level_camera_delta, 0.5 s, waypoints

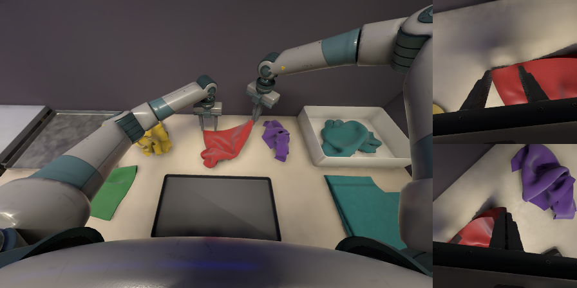R 187 548 524, 0 100 0, 69 0 -73, 2. L -40 641 539, 0 100 -1, 100 0 -5, 58. Base. Camera 675, 0 83 56, 100 0 0

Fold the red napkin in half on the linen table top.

R500500500500500500498 L501524500501496500500 B500500500
